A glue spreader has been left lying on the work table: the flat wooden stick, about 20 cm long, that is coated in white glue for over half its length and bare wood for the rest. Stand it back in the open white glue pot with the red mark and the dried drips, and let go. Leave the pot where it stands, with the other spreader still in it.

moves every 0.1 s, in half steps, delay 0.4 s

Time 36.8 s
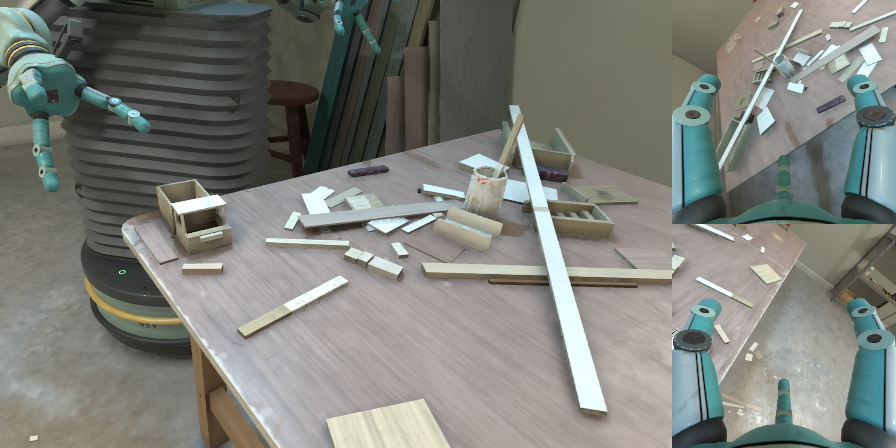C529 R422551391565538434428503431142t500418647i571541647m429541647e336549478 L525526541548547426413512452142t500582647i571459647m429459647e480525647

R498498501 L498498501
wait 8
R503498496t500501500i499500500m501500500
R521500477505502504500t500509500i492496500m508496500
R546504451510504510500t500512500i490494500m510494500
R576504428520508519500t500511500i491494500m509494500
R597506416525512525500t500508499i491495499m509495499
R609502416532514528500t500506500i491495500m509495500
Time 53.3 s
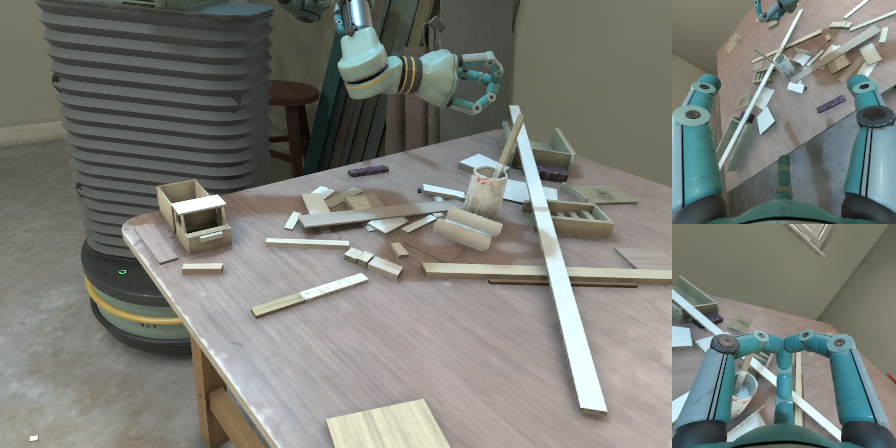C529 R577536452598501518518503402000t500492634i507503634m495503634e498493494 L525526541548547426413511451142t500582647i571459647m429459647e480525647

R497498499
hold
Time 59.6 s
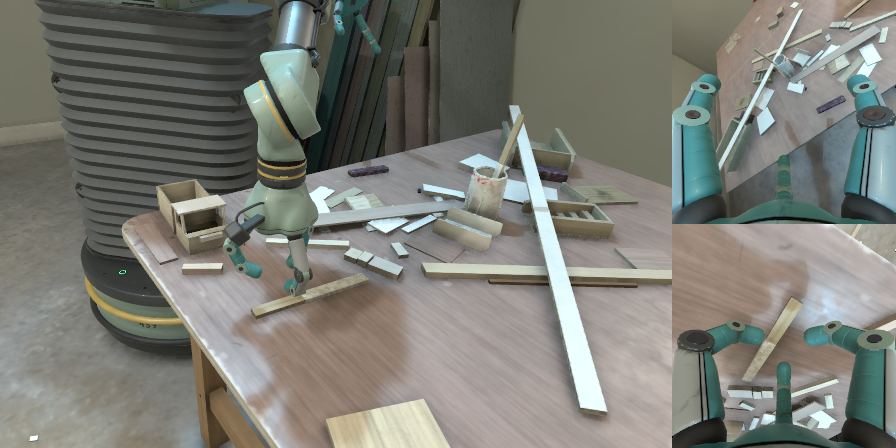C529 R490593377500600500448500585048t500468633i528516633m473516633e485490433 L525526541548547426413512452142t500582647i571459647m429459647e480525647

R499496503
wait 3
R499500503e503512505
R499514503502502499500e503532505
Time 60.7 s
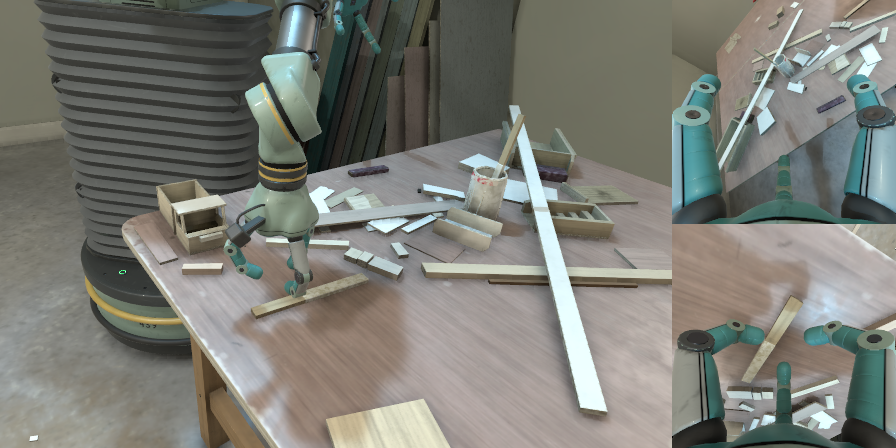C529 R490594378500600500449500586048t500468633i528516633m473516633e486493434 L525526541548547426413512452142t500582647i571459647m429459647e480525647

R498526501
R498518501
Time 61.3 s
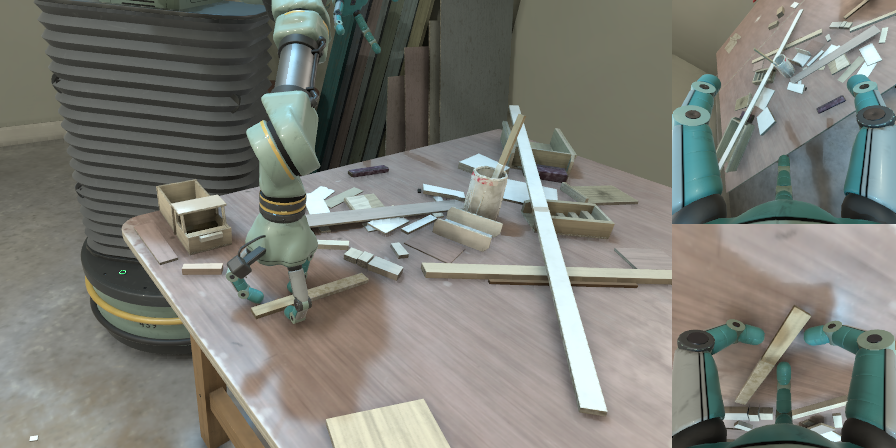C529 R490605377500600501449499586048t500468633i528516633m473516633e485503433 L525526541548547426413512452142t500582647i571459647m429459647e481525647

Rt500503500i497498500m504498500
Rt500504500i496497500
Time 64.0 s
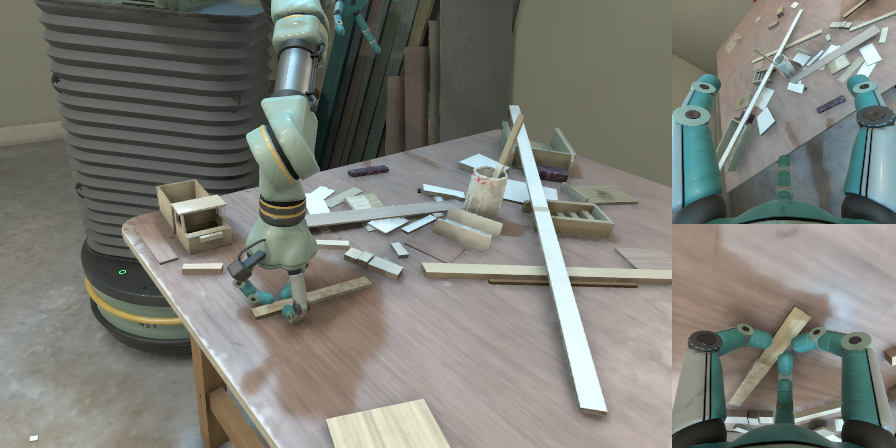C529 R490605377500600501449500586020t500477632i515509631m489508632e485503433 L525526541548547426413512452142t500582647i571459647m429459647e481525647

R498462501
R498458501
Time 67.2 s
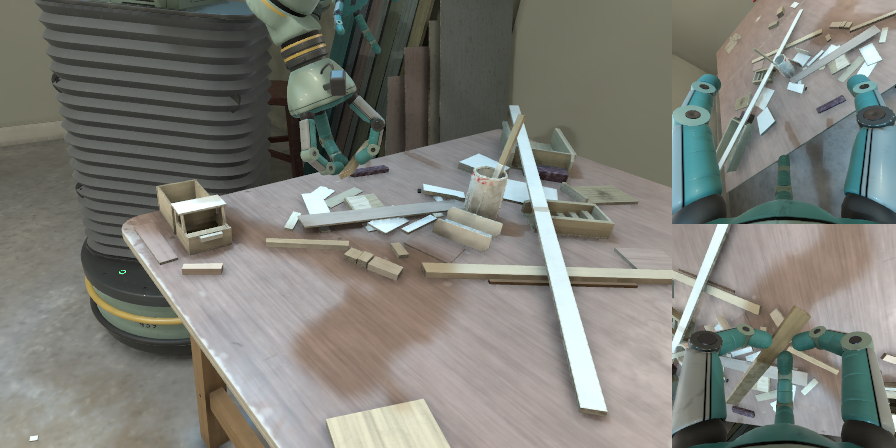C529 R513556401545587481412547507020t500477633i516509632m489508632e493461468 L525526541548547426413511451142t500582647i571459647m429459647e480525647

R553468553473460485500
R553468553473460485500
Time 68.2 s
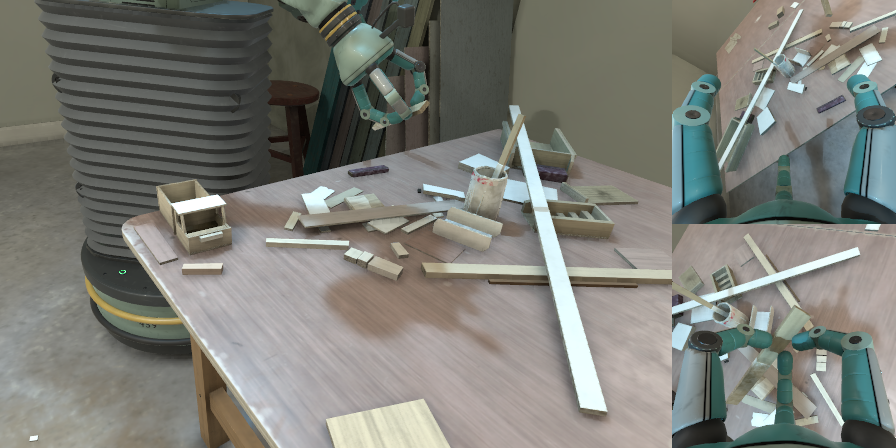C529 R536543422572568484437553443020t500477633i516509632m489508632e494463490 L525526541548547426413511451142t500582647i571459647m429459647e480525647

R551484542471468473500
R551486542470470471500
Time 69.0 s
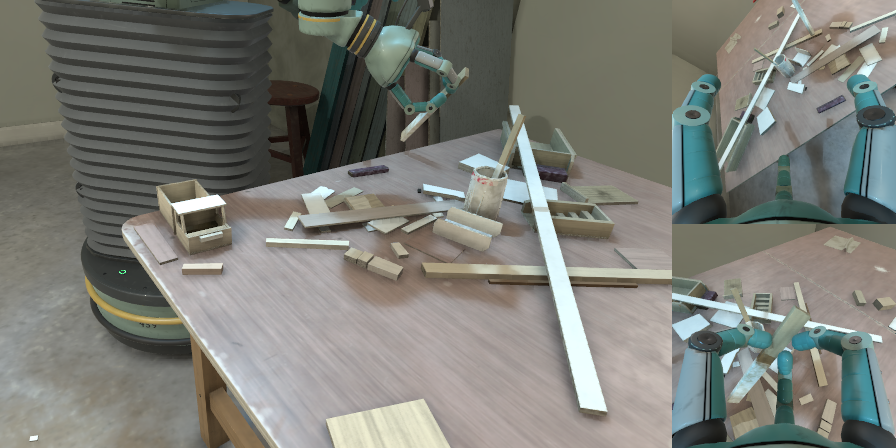C529 R554537437591541497478541411020t500477633i516509632m489508633e496473496 L525526541548547426413511451142t500582647i571459647m429459647e480525647

R554494532469478465500
R554498532471482464500
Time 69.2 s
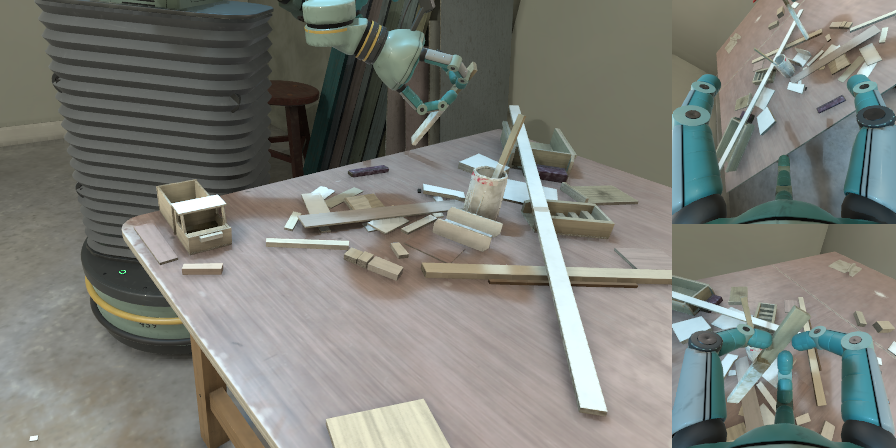C529 R558536441595532501488535407020t500477633i516509632m489508633e496476496 L525526541548547426413511451142t500582647i571459647m429459647e480525647

R555500529471482464500
R553502525472486465500
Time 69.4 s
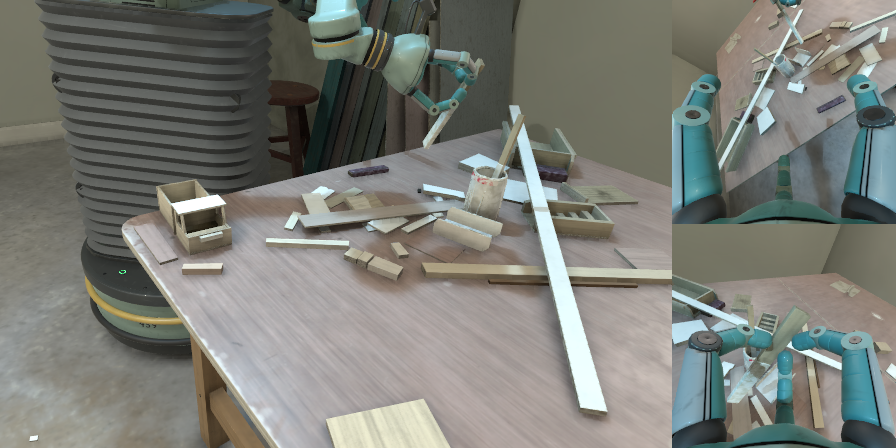C529 R563536444597524505498528404020t500477633i516509632m489508633e497480496 L525526541548547426413511451142t500582647i571459647m429459647e480525647

R548502521474488469500
R538502515479492475500
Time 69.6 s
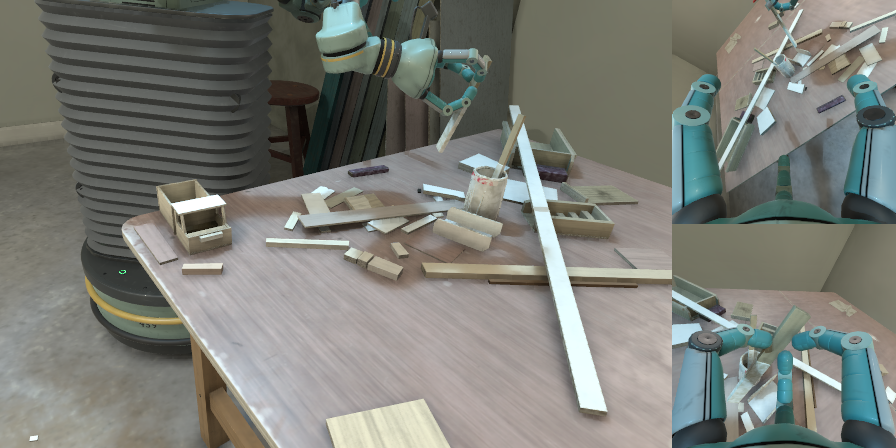C529 R567535447599515509506519402020t500477633i516509632m489508633e497485495 L525526541548547426413511451142t500582647i571459647m429459647e480525647

R528502509485494481500
R516500505
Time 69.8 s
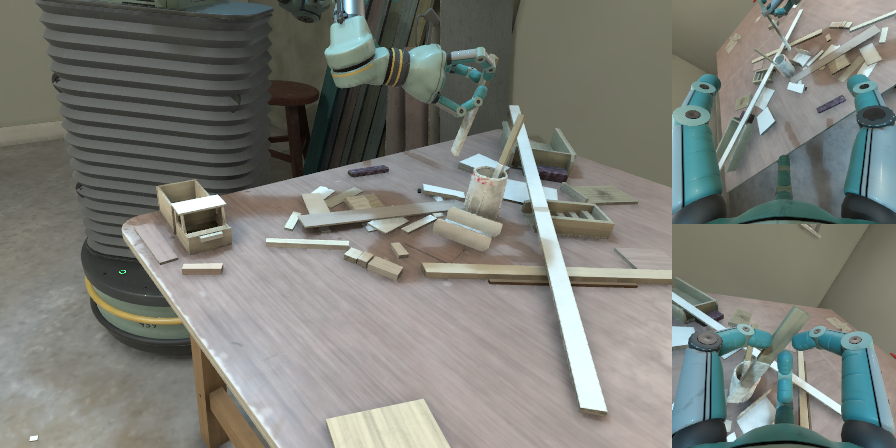C529 R572535450599506513512510401020t500477633i516509632m489508633e498489494 L525526541548547426413511451142t500582647i571459647m429459647e480525647

R505500502496498493500
hold
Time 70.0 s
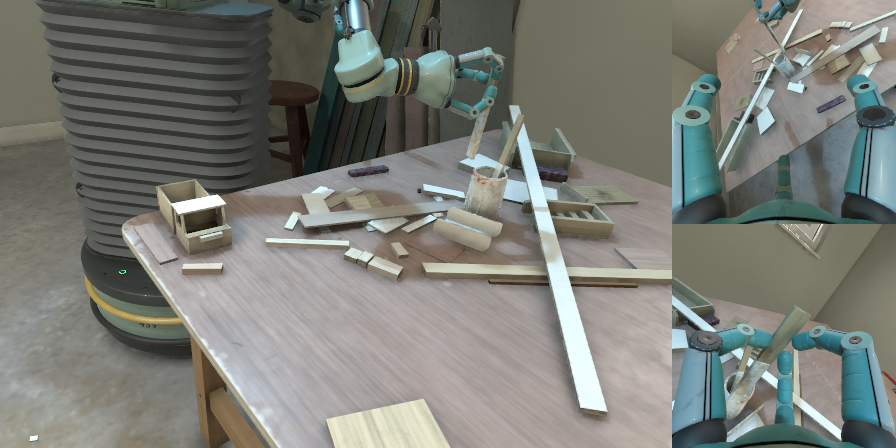C529 R576535451599498516516502401020t500477633i516509632m489508633e498494493 L525526541548547426413511451142t500582647i571459647m429459647e480525647

R497498499
hold
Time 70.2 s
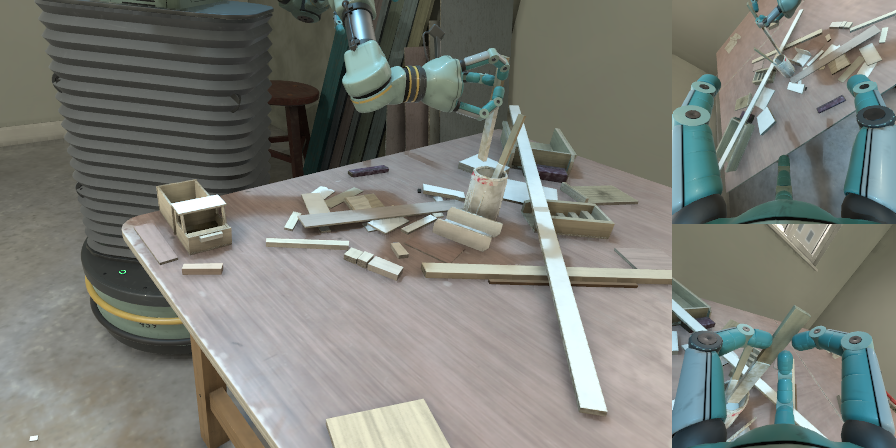C529 R579536452598494518517497402020t500477633i516509632m489508633e498496492 L525526541548547426413511451142t500582647i571459647m429459647e480525647

hold
hold
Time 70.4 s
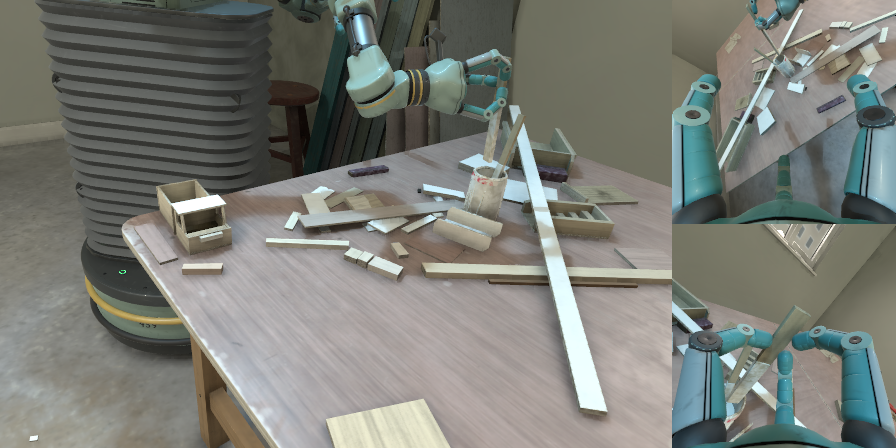C529 R579536453598492518518496402020t500477633i516509632m489508633e498497492 L525526541548547426413511452142t500582647i571459647m429459647e480525647

hold
R498498497
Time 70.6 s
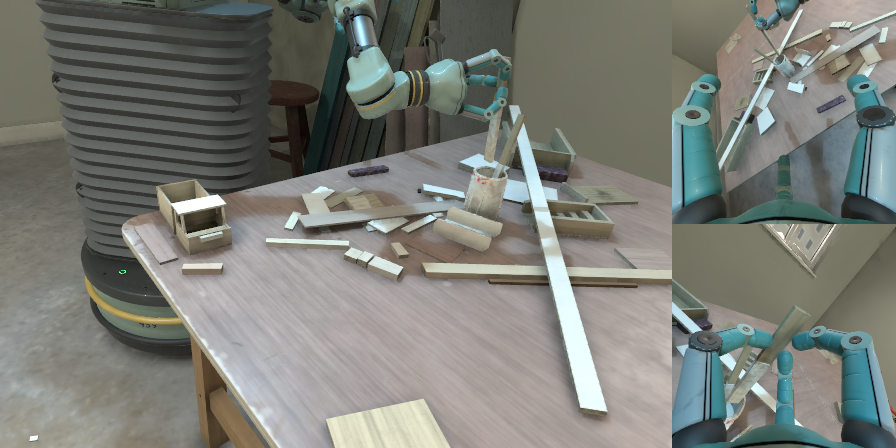C529 R579536453598492518518496402020t500477633i516509632m489508633e498497492 L525526541548547426413511451142t500582647i571459647m429459647e480525647

hold
hold
R496496497
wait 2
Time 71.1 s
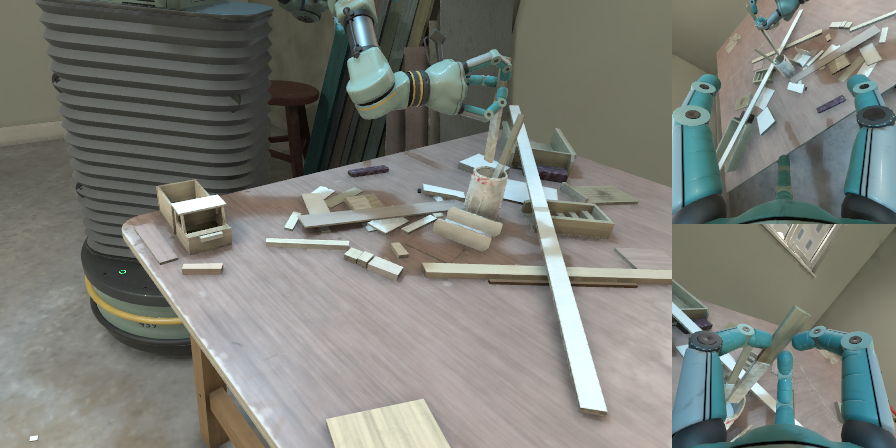C529 R579536452598492518518496402020t500477633i516509632m489508633e498497492 L525526541548547426413511451142t500582647i571459647m429459647e480525647

hold
R504516503
R509538504499500498500
R509568504
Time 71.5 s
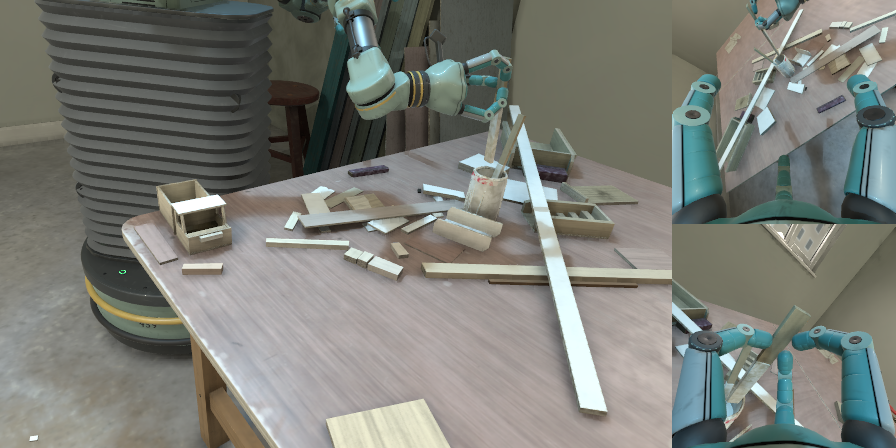C529 R579536452598492518518496402020t500477633i516509632m489508633e498497491 L525526541548547426413511451142t500582647i571459647m429459647e480525647

R504584503e493570474
R497596499e490576469
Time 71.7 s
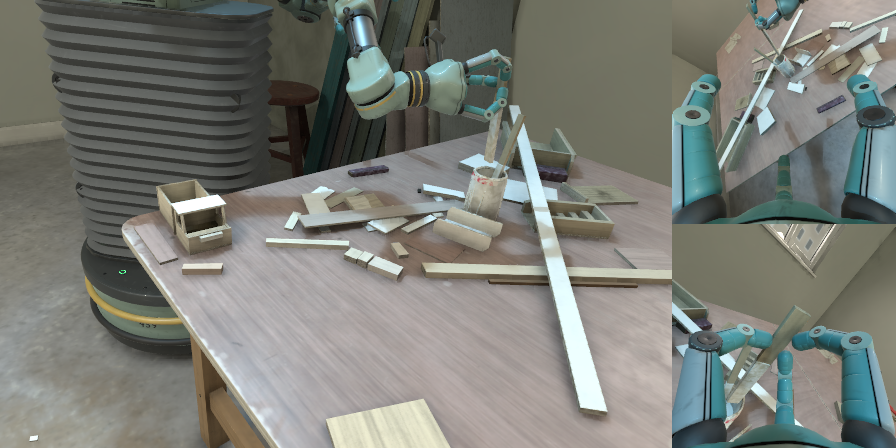C529 R579536452598492518518496402020t500477633i516509632m489508633e498497491 L525526541548547426413511451142t500582647i571459647m429459647e480525647

R496598497e484580468
R496590497e482578469
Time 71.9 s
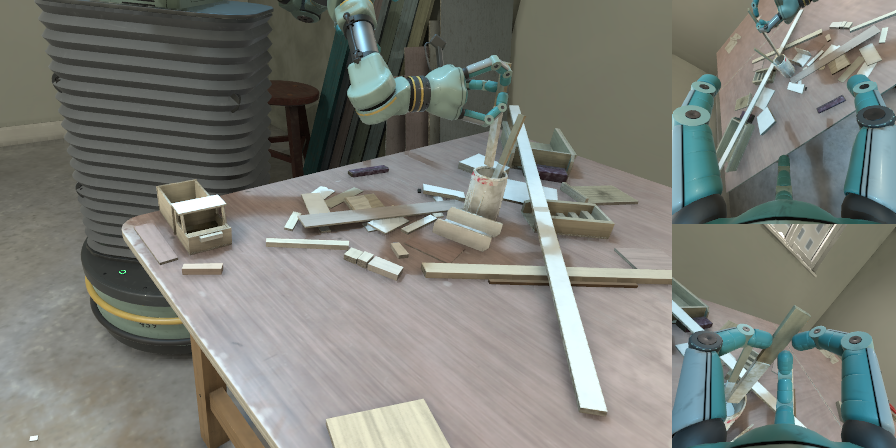C529 R581541453598491518518495402020t500477633i516509632m489508633e498501491 L525526541548547426413511451142t500582647i571459647m429459647e480525647

R496578497i499499499e482570471
R496562500
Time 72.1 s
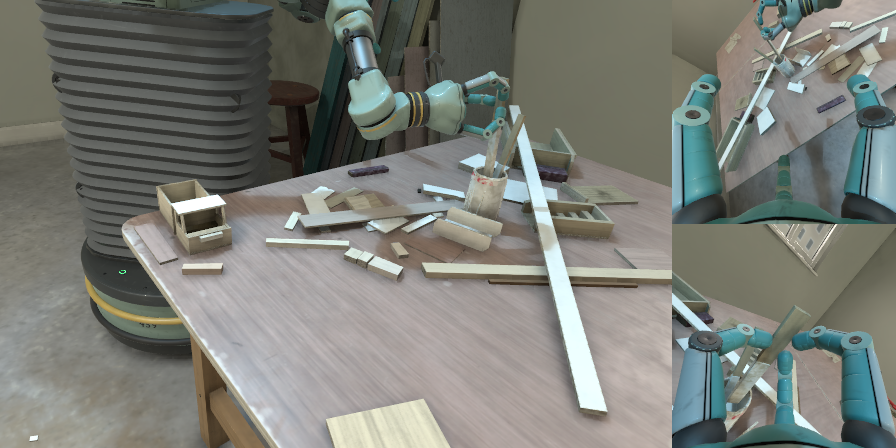C529 R581549453598491518518495402020t500477633i516509632m489508633e497507488 L525526541548547426413511451142t500582647i571459647m429459647e480525647

R496546500
R496530500
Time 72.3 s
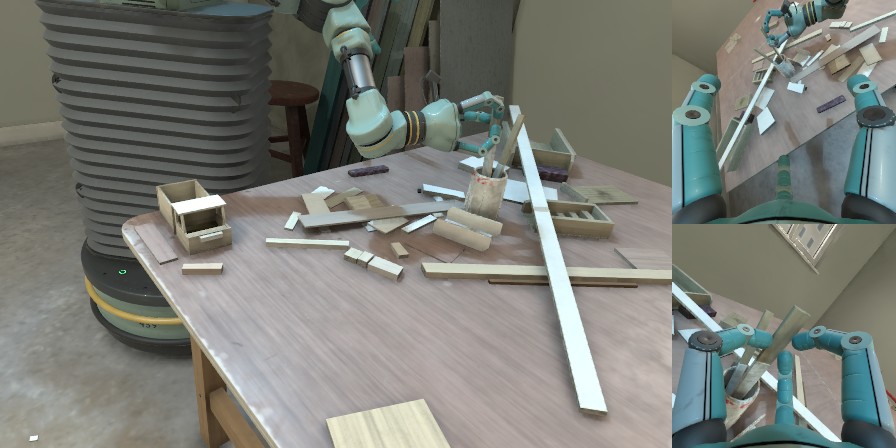C529 R581557453598491518518495402020t500477633i516509632m489508633e496513486 L525526541548547426413511451142t500582647i571459647m429459647e481525647

R497516499
hold
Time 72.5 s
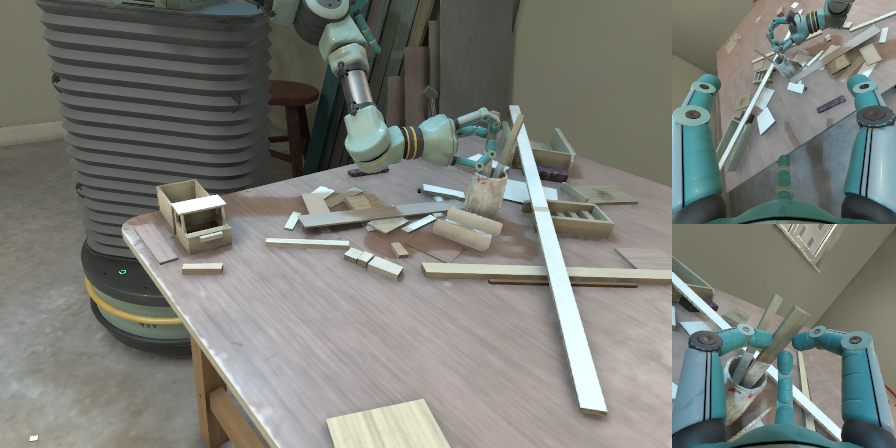C529 R581562453598491518518495402020t500477633i516509632m489508633e495518484 L525526541548547426413511452142t500582647i571459647m429459647e481525647

hold
hold
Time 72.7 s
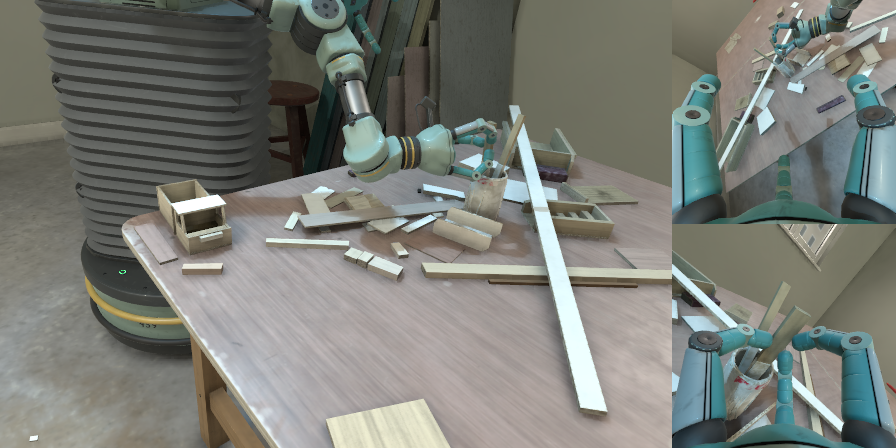C529 R581566453598491518518495402020t500477633i515509632m489508633e494521483 L525526541548547426413511451142t500582647i571459647m429459647e481525647

Rt500503498m501497498
Rt500501500i500499500m500499500
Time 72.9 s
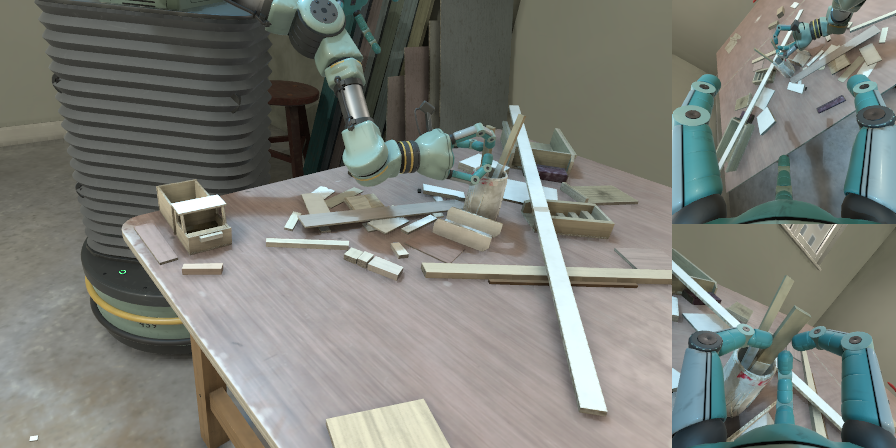C529 R580567453598491518518495402020t500477633i515509632m489508633e493522482 L525526541548547426413511451142t500582647i571459647m429459647e481525647

Rt500499500i501500500m499500500
Rt500498500i502501500m498501500
Rt500496500i504502500m496502500
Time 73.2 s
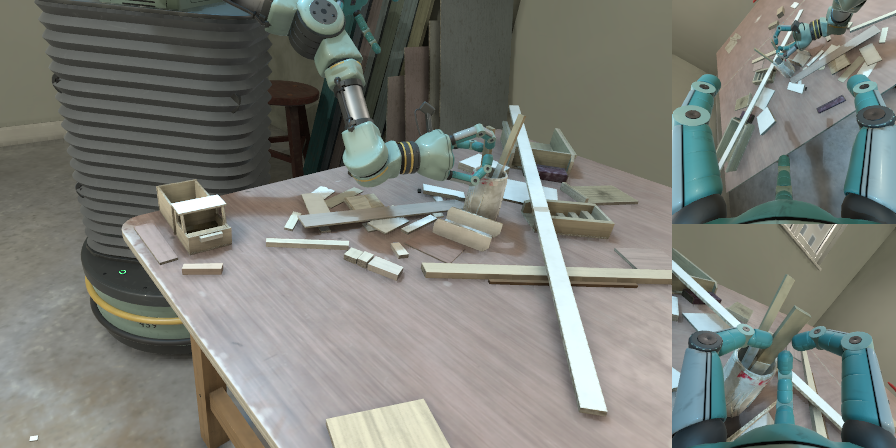C529 R581567453598491518518495402020t500477633i515509632m489508633e493522482 L525526541548547426413511451142t500582647i571459647m429459647e481525647

Rt500495500i504503500m496503500
Rt500491502i510506501m485508500
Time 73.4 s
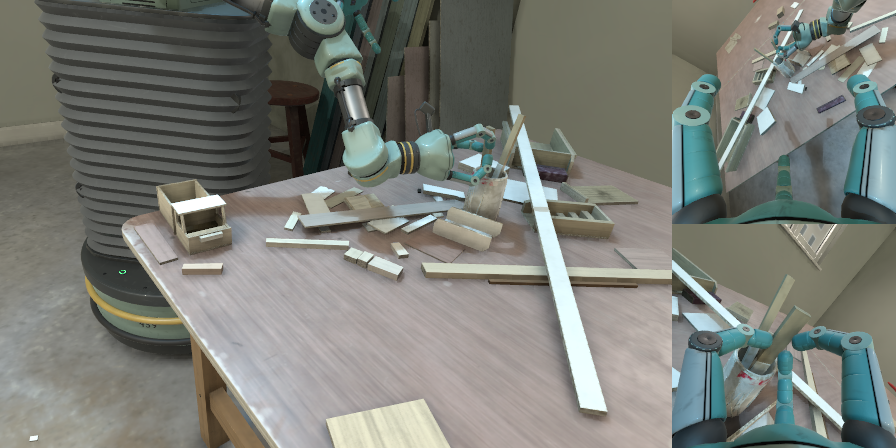C529 R580567453598491518518495402020t500477633i516509632m489508633e493522482 L525526541548547426413511451142t500582647i571459647m429459647e481525647

Rt500490507i514508508m481510507
Rt500492506i512506507
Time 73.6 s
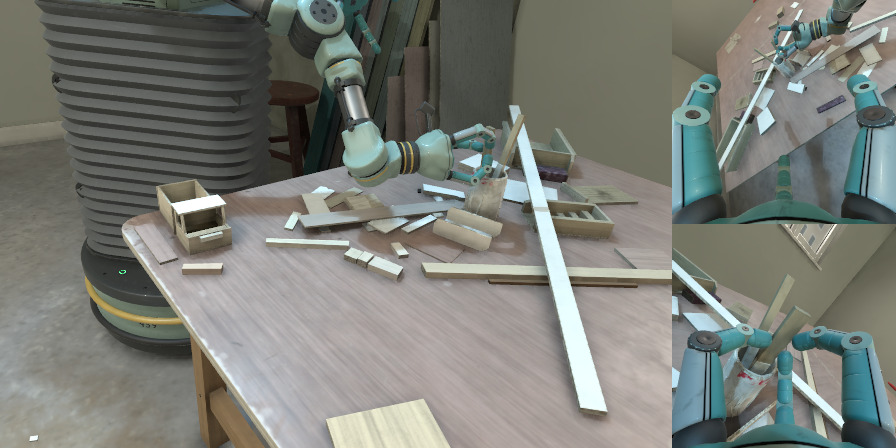C529 R580567453598491518518495402023t500476633i517510632m488508633e493522482 L525526541548547426413511451142t500582647i571459647m429459647e481525647

Rm491504505
hold
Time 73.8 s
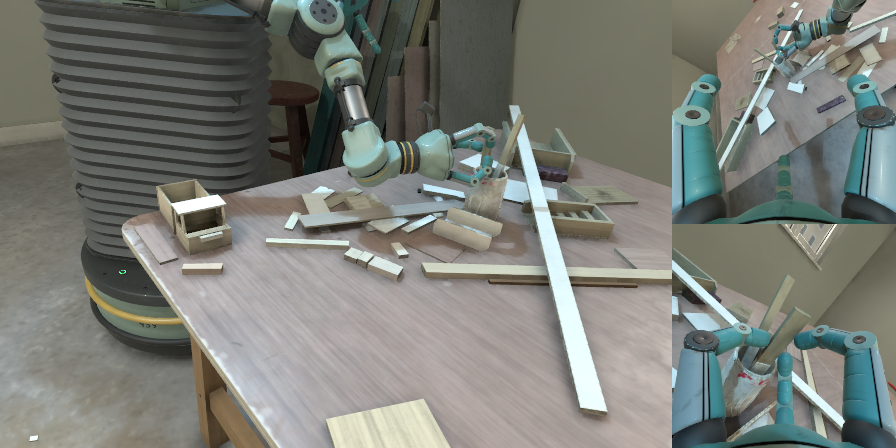C529 R580567453598491518518495402030t500472633i519512632m485510633e493522482 L525526541548547426413511451142t500582647i571459647m429459647e481525647

Rt500499500
Rt500499500
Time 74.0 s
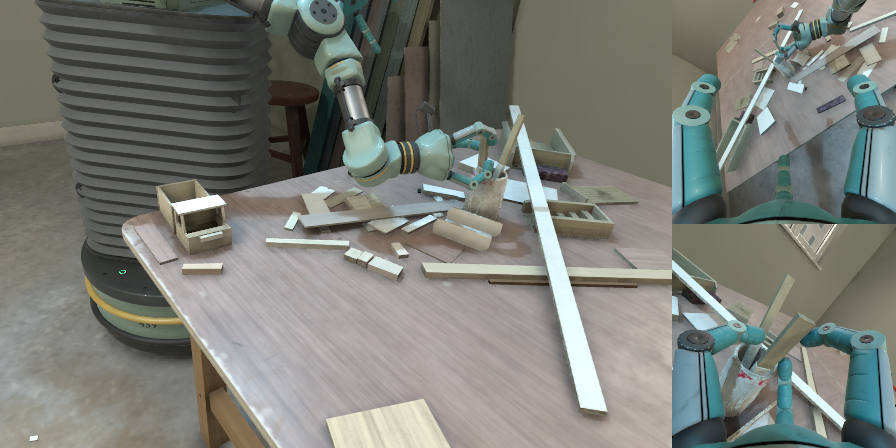C529 R581567453598491518518495402051t500465637i528517637m473517637e493522482 L525526541548547426413511452142t500582647i571459647m429459647e481525647

Rt500500499
hold
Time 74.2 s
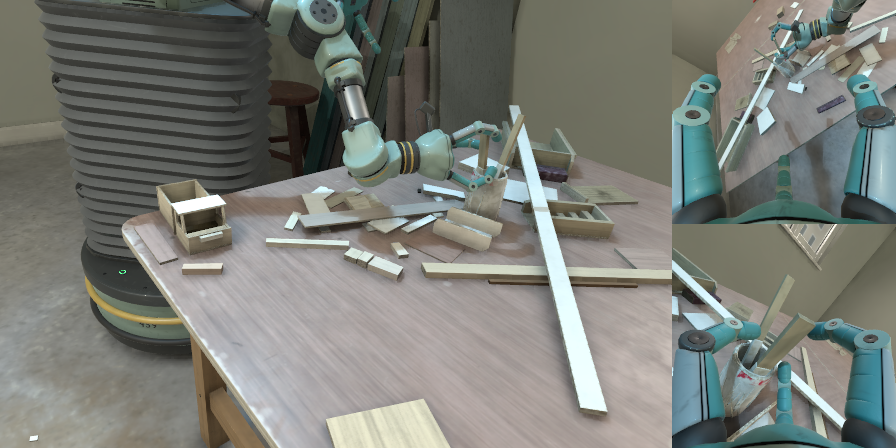C529 R581567453598491518518495402059t500463639i532518639m468519639e493522482 L525526541548547426413511451142t500582647i571459647m429459647e481525647

Rt500500501
R496498500t500499501
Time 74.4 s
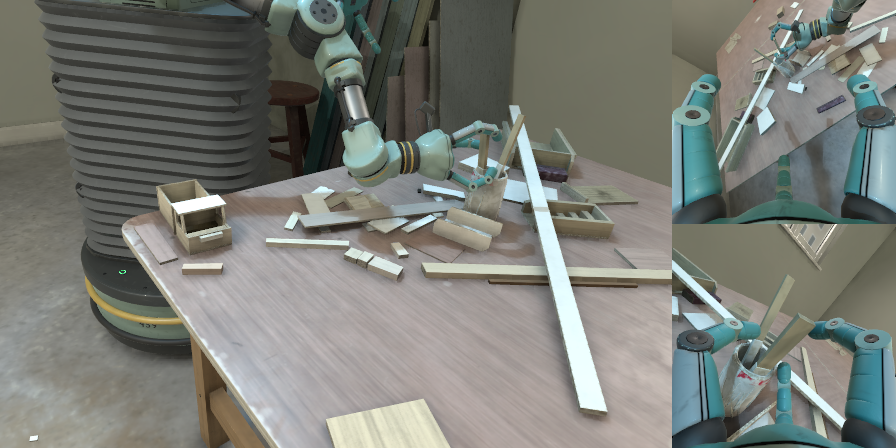C529 R581567453598491518518495402059t500463639i532519639m467519640e493522482 L525526541548547426413511452142t500582647i571459647m429459647e481525647

R485494497
R469490494
